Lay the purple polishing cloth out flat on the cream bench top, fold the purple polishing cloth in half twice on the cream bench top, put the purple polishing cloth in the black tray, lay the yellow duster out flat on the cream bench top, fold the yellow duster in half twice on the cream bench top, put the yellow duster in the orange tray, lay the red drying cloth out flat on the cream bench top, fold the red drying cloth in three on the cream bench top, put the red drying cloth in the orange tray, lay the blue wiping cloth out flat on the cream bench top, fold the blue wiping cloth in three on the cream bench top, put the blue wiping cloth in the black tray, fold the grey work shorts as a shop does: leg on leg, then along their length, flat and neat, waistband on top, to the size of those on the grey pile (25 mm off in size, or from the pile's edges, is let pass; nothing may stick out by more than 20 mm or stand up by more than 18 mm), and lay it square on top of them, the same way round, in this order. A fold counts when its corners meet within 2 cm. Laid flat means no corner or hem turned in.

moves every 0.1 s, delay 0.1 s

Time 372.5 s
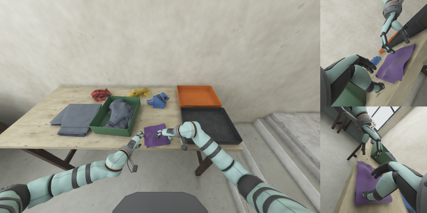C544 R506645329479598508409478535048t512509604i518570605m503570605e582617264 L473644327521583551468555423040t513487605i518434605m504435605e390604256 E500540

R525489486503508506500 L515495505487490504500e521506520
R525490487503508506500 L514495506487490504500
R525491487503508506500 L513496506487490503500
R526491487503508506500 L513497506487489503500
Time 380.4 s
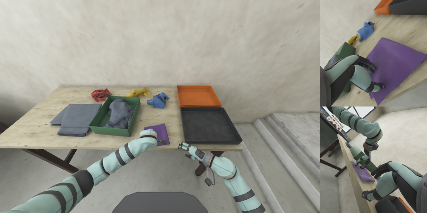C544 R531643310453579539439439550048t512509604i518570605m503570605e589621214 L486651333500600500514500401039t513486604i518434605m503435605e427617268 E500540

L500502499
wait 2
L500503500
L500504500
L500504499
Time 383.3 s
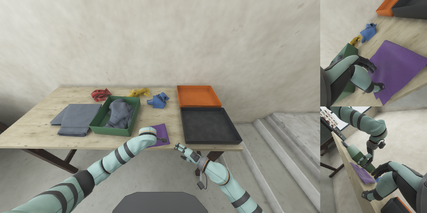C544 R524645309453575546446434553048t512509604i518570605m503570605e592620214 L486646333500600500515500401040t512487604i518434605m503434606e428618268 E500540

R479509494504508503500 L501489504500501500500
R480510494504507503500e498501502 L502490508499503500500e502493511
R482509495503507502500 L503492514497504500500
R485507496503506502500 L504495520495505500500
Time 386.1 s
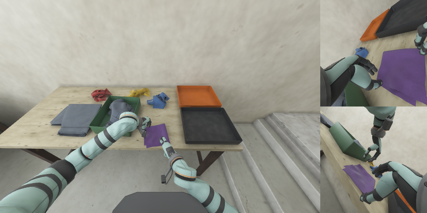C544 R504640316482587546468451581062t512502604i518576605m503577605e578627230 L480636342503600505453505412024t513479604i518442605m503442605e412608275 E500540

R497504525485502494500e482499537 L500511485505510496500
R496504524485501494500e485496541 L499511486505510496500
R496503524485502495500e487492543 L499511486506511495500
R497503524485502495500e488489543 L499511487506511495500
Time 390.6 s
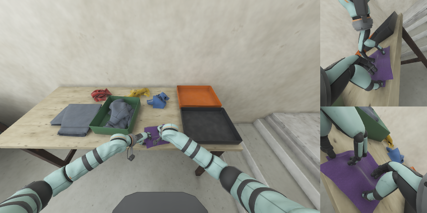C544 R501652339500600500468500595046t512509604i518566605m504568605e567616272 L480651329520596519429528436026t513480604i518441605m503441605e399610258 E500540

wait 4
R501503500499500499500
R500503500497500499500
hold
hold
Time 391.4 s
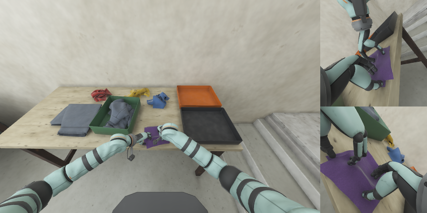C544 R501652339501600498468503595045t513510604i518566605m504568605e566616273 L480651329520596519429528436026t513480604i518441605m503441605e399610258 E500540

hold
L501503499
L502503497
L502504495t501504501
L503504494
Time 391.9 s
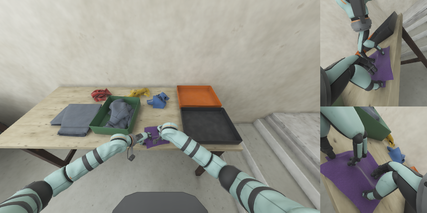C544 R501652339501600497468503595044t513510604i518566605m503567605e566616273 L480651329520596519429528436027t512481605i518441605m503441605e399610258 E500540

L503503494
L503504495499500500500
L503504496
Lt503504500
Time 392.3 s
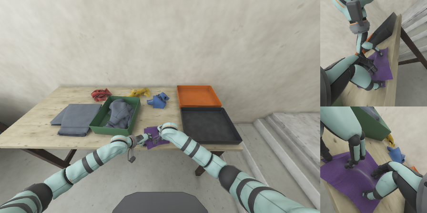C544 R501652339501600497468503595044t513510604i518566605m503567605e566616273 L481651327520596519429528435026t512480605i518441605m503441605e400611257 E500540

hold
hold
hold
L500501499t502508500i500496500m500496500
L499498499t502509500
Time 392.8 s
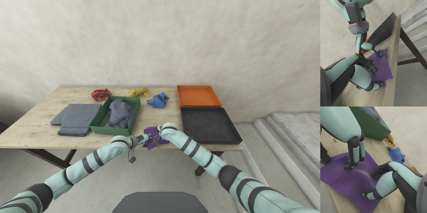C544 R501652339501600497468503595044t513510604i518566605m503567605e566616273 L482651326520596518429527435027t513481604i518441605m503441605e400612257 E500540

L499494499t501508500
L499491499501500499500t499501500
L496493497502501498500t499497500m500499500
L492495495503503496500t499496500
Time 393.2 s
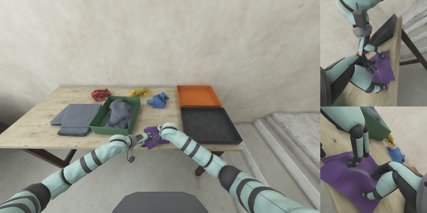C544 R501652339501600497468503595044t513510604i518566605m503567605e566616273 L481647326521596519429529436038t514488604i518437605m503437605e399611257 E500540

L487497492504506494500t499497500
L484499490505508492500
L483500490506508491500
L484500490507508491500
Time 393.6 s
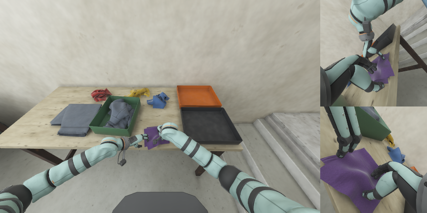C544 R501652339501600497468503595044t513510604i518566605m503567605e566616273 L475645322532592523427540445035t513485604i518437605m503437605e390604254 E500540

R501503499 L485500490506508490500
L483500492505507491500
L482500495505505494500
L487501495503504496500
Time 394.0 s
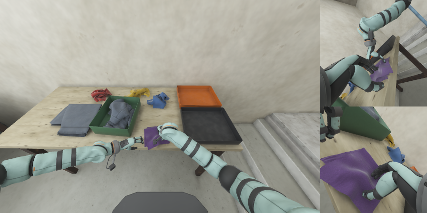C544 R501652339501600497468503595044t513510604i518566605m504567605e567616272 L468644319547584528428554457035t513485604i518437605m503437605e380584264 E500540

Rt500501500m500499500 L495501495501503497500e501486511
hold
hold
hold
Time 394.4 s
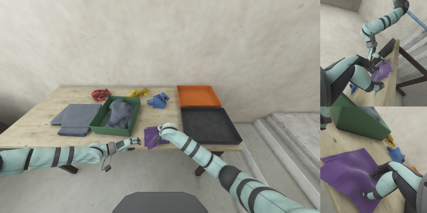C544 R501653339501600497468503595043t513511604i518566605m504567605e567616273 L466644318551581528429558461035t513485604i518437605m503437605e379576269 E500540

hold
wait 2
L502500499
hold
hold
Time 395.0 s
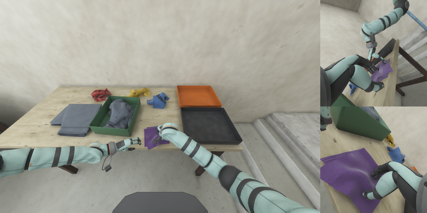C544 R501653339501600497468503595043t513511604i518566605m504567605e567616273 L466644318551582528429558461035t513485604i518437605m503437605e379576269 E500540

hold
R500503497
R500502493
R500502490500499500500i500499500
R501502490500498500500
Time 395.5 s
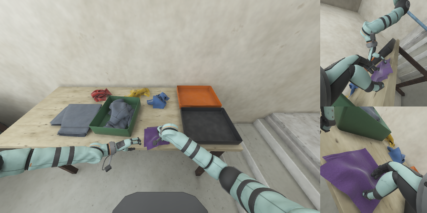C544 R501652337501600498468503595043t513511604i518566605m504567605e567616272 L466644318551582528429558461035t513485604i518437605m503437605e379576269 E500540

R501502490499498500500
R500502490
R500502492500499500500
hold
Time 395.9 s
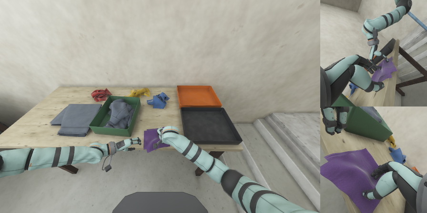C544 R501652334501600497466503594043t513511604i518566605m504567605e568618269 L466644318551582528428558461035t513485604i518437605m503437605e379576269 E500540

hold
hold
L496502497501500499500t500502500i500497500m500498500
L490503493502499498500
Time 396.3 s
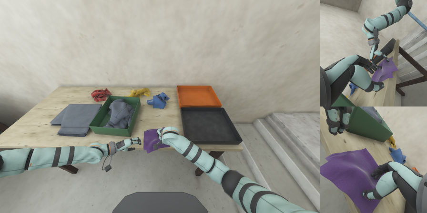C544 R501652333501600498465503594043t513511604i518566605m504567605e568618269 L466644318551581528429558461035t513485604i518437605m503437605e379576269 E500540

L485504489502497497500i500498500
L482504487503496496500
L481505486503496495500
L481505487503497495500
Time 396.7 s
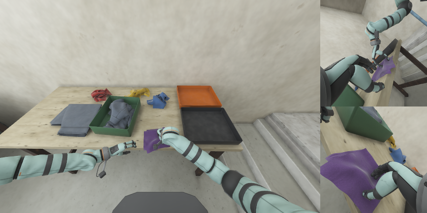C544 R501652333501600498465503594043t513511604i518566605m504567605e568618269 L459645313554578533434563460039t513486604i518435605m503435605e376576264 E500540

L481505487503497495500
L481506486504496495500
L482511488504495494500
L484514492504495493500
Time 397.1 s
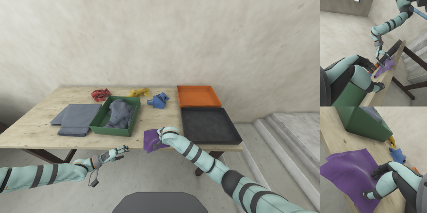C544 R501652333501600498465503594043t513511604i518566605m504567605e568618269 L450647308557571541441570460039t513486604i518435605m503435605e373577257 E500540

L488514495504496495500
R501502499m500499500 L493513496503497496500
L497508497
hold
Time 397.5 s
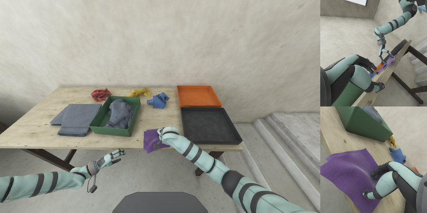C544 R501652333501600497465503594042t513511604i518565605m504566605e569618269 L446652306560564547449577460039t513486604i518435605m503435605e374582253 E500540

Rt500501500
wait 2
L500502500501500500500
R499502499
R497503498 L501501499
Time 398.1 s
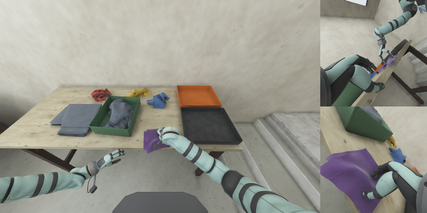C544 R501652333501600497465503594042t513511604i518565605m504566605e569618269 L445652306560564547449577461039t513486604i518435605m503435605e375583253 E500540

R494503498500501500500
R492503497
R490503496500501500500
R490503497500502500500
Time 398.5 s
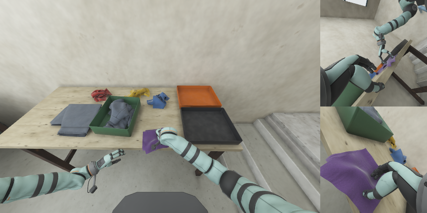C544 R499652332501600497466503594041t513511604i518565605m504566605e566618269 L446652306560564548449577461039t513486604i518435605m503435605e374583253 E500540

R490504497500502500500
R490504496500502500500
R489503496
R489504496500501500500
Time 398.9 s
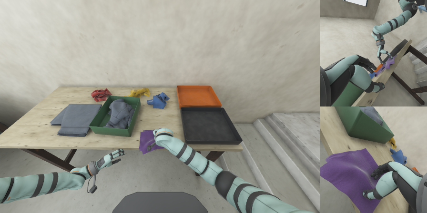C544 R493653331501600498469502595041t512511604i517565605m503566605e561619268 L446652306560564548449577461039t513486604i518435605m503435605e374583253 E500540

R490504496501502500500
R490504496
R490503497500501500500
R490503497500502500500
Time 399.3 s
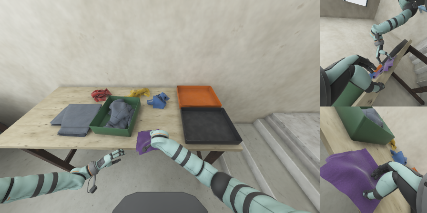C544 R490653330501600499471502596041t512511604i517565605m503566605e558619268 L446652306560564548449577461039t513486604i518435605m503435605e374583253 E500540

R490504496500502500500
R489504496500502501500
R491503497
R493503497500501500500
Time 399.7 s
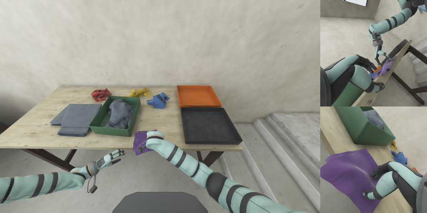C544 R485653329501600499474501596041t512511604i517565605m503566605e553619267 L446652306560564548449577461039t513486604i518435605m503435605e374583253 E500540

R496504498
hold
hold
L502504502500503500500
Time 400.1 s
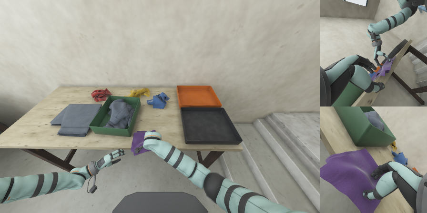C544 R483653329501600499475501597041t512511604i517565605m503566605e551619267 L446652306560564548449577461039t513486604i518435605m503435605e374583253 E500540

L503505504500506500500
L504506506500509501500
L505507508500511501500
L507508508499512500500
